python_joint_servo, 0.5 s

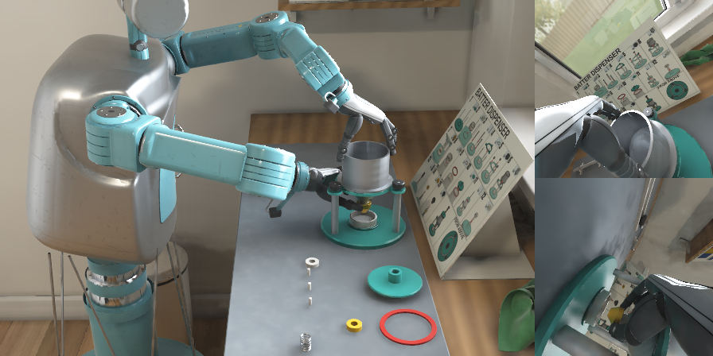R joints 99 22 -118 115 -4 -79 37, 584 -62 73, 83 -41 -38, 45 89 2, 15, tips 15 26 124, 15 68 126, 6 45 63. L joints 117 -6 -94 70 68 -91 93, 592 -65 194, 0 0 -100, -95 -30 0, 96, tips 15 12 123, 21 -105 124, 4 -104 125. Torso joints 199. Base. Camera 448 -1522 865, -4 89 -45, 100 3 -3
right.servo_j([1.728, 0.381, -2.056, 2.013, -0.063, -1.387, 0.650])
right.gripper.move(0.015)
right.move_thumb(0.015, 0.026, 0.124)
right.move_index(0.015, 0.068, 0.126)
right.move_middle(0.006, 0.045, 0.063)
left.servo_j([2.042, -0.105, -1.644, 1.221, 1.186, -1.595, 1.618])
left.gripper.move(0.096)
left.move_thumb(0.015, 0.012, 0.123)
left.move_index(0.021, -0.105, 0.124)
left.move_middle(0.004, -0.104, 0.125)
torso.move(0.199)
base.move(0.000, 0.000, 0.000)

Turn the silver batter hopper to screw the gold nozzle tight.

right.servo_j([1.729, 0.382, -2.055, 2.015, -0.062, -1.386, 0.651])
right.gripper.move(0.000)
right.move_thumb(0.015, 0.033, 0.122)
right.move_index(0.016, 0.062, 0.124)
left.servo_j([2.009, 0.024, -1.596, 1.370, 1.158, -1.424, 1.327])
left.gripper.move(0.083)
left.move_thumb(0.015, 0.003, 0.126)
left.move_index(0.021, -0.094, 0.127)
left.move_middle(0.004, -0.099, 0.125)
